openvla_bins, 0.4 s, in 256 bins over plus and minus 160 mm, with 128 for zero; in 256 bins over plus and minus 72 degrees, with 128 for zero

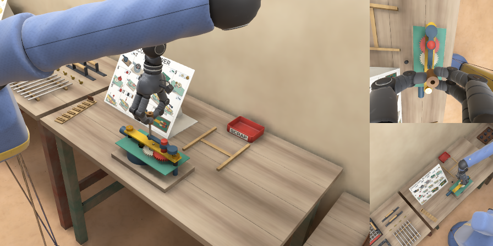R -120 -12 1252, -9 87 49, -66 32 -68, 11, tips 0 -19 158, 15 14 160, -15 15 160. Base. Camera 889, 4 -83 -56

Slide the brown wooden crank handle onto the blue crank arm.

128 130 129 128 128 129 0 128 128 128 128 128 128 128 128 128 128 128 128
